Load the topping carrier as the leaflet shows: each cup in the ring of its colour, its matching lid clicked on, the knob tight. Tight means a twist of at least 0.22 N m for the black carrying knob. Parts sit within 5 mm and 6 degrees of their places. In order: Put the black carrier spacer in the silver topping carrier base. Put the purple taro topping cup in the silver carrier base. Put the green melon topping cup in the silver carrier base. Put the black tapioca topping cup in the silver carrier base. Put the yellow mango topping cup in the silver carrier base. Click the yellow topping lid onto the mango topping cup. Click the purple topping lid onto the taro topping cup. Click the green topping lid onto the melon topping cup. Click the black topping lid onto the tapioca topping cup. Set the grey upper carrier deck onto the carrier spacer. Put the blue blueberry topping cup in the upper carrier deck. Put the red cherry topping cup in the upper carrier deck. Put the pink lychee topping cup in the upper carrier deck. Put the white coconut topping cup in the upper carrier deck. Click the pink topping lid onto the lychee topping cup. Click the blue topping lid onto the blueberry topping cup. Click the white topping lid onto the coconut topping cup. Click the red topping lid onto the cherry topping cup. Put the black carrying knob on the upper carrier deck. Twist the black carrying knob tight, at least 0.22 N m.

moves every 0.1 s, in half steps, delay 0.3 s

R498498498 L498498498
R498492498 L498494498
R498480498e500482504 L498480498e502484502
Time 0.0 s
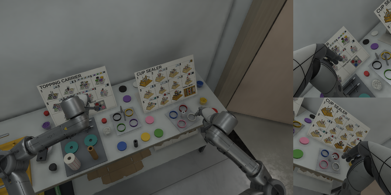C554 R569734374500600500481500598104t509490633i525612635m507613635r489613631e625731295 L426718384500600500519500402104t509510633i525388635m506387635r489387631e363704312

R498462496e500466504 L498462496e502468502
R498448496e500454504 L498448496e504456502
R498452496e498458504 L498454496e504460502
R500456498e498458504 L498456498e502460502
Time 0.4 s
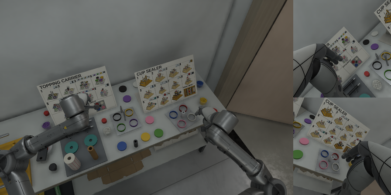C554 R569731375500600500481500598104t509490633i525612635m507613635r489613631e625730295 L426715384499600500519500402104t509510633i525388635m506387635r489387631e364702312

R500456498e500456502 L498456498e502458502
R498456498e500458502 L498456498e502460502
R498464496e498464502 L498464498e500464500
R498478498e498478500 L498478498e498476500
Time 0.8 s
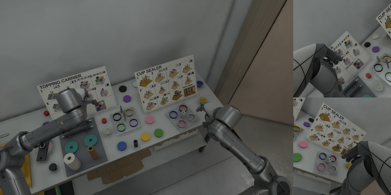C554 R570721374500600500481500598104t509490633i525612635m507613635r489613631e625720295 L426706384499600500519500402104t509510633i525388635m506387635r489387631e364693312

R498492498
hold
hold
hold
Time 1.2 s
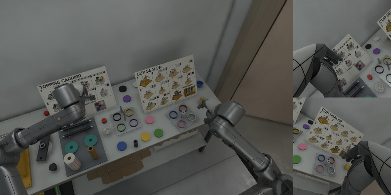C554 R570715374500600500481500598104t509490633i525612635m507613635r489613631e625713295 L426699384499600500519500402104t509510633i525388635m506387635r489387631e364685312

hold
hold
Rr499486501
Rr499458493
Ri501500500r500435465
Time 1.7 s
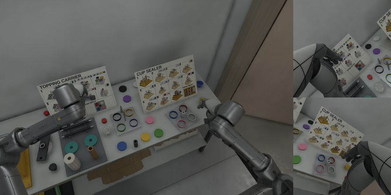C554 R570716374500600500481500598104t509490633i525612635m507613635r489613631e625713295 L426700384499600500519500402104t509510633i525388635m506387635r489387631e363685312

Rr501446446
Rr502473452
hold
Rr501499492
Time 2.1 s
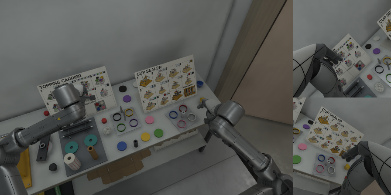C554 R570716374500600500481500598104t509490633i525612635m507613635r487557612e625713295 L426700384499600500519500402104t509510633i525388635m506387635r489387631e363685312

Rr500500495
hold
Lr499514501
Lr499542493
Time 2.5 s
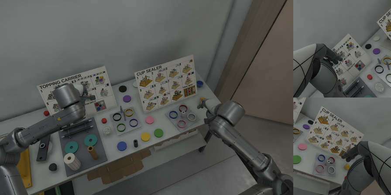C554 R569716374500600500481500598104t509490633i526612635m507613635r489543575e625713295 L426700384499600500519500402104t509510633i525388635m506387635r489387631e363685312

Li501500500r500565465
Lr501555446
Lr502528452
hold
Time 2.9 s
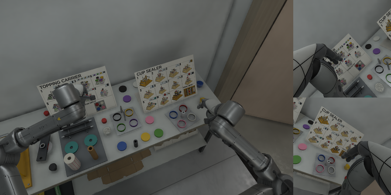C554 R569716374500600500481500598104t509490633i526612635m507613635r489543572e625713295 L426700384499600500519500402104t509510633i525388635m506387635r488416629e363685312

Lr501501492
Rt500503501i500499500m500499500 Lt500497501i500501501m500501500r500499495
R490498497t501506501i500495501m500496500 L490500499t501494501i500505501m500504500
R478500496t501509501i500492501m500492500 L478500500t501491501i500508501m500508500
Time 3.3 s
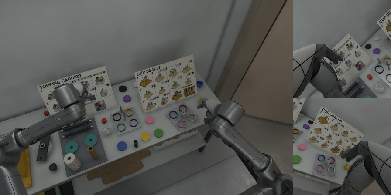C554 R569716374500600500481500598104t509490633i526612635m507613635r489543572e625713295 L426700384499600500519500402104t509510633i526388635m506387635r489458576e363685312

R454510497t502510500i500490500m500490500 L455508505t502490500i500509500m500510500
R432524497500496500500t502509500i500490500m500489500 L434522511t502491499m500511500
R416542497500494500500t501509499i500491499m500489500 L418538517500502500500t501491500m500511500
R408554496502492500500t502509500i500491500m500489500 L409548520500504500500t501496500i500503499m500506500
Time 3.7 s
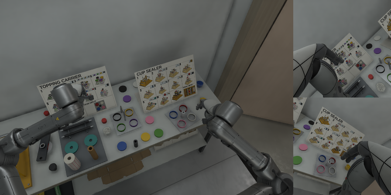C554 R567716374500600500481500598092t510497634i526605636m506607635r489543572e625712295 L423700385499600500519500402091t510503634i525397638m506393635r489457572e362685311

R404560497502490500500t502510500i500490500m500489500 L405554520502506500500t501495500i500507499m500505500
R401562499502488502500t502511500i500489500m500489500e451556557 L406556516t500498500i500499500m500501500
R401560499500488502500t502510500i500489500m500489500e448560557 L408558516502504498500t501487499i500503500m500507499r500500498
R402560497500488502500t500505500i500498500m500497500r500500499e442560554 L407560518500506500500t500499500i500502500m500502500r500500499
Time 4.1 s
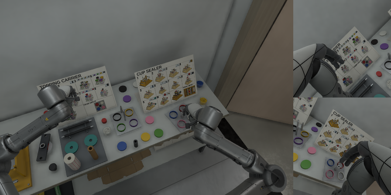C554 R549726374500600500476500597068t512509634i526593635m506593635r489543572e621715303 L406709389499600499517499401075t511493634i526401636m506404635r489457572e355691305

R404558497500488500500t500498500i500499500m500499500 L407562518500506500500i500504500
R406560496502488500500t500499500i500498500m500498500 L408564516502506500500i500504500r500500501
R406562496502488500500t500501500i500498500m500498500 L409566518502506500500t500502500e483530474
R408566494500488502500t501517498i499492499m500492498r500501498 L411568518502504500500e488528481
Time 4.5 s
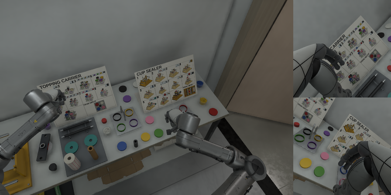C554 R529739374500600499468501595048t513519634i526584636m506583635r489543571e610726314 L387721393499600499513499401063t513487634i526405636m506409635r489457570e347698296

R412566496500488502500t500502500i500499500m500499500r500500501 L418568517502504500500e492530483
R412566498502488502500t500499500m500501500r500500501 L422570516502506500500e497532492
R411566500502488500500t499494501m500503501 L424574514502506500500e499530492
R412568498502488500500 L426580514500504500500
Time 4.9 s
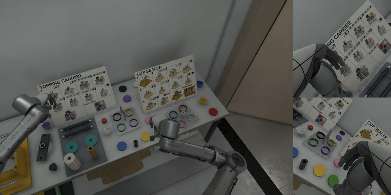C554 R509753374500600499460501592038t514525633i525579635m506579634r489544570e597738323 L368736397500600500509500400066t512490634i526408636m506408635r489457571e343704290

R420564497500488502500 L426582514500504500500
R434556499500490502500 L430582514502504500500
R456544499502494502500 L436582513502504500500
R478530498502496502500 L447588510502504502500
